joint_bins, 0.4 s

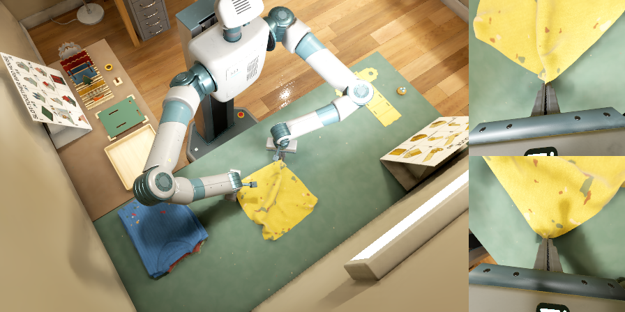R joints -61 131 26 131 88 -42 29, 406 -295 50, -11 13 -99, 62 -77 -17, 2. L joints 84 8 -104 118 -107 88 -119, 441 -20 49, 13 11 -99, -77 -61 -17, 2. Torso joints 712. Base. Camera 681 -545 1452, -26 24 -94, 66 76 1

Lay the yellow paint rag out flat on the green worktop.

119 127 126 136 105 131 152 0 122 126 122 135 120 128 139 0 128 128 128 128
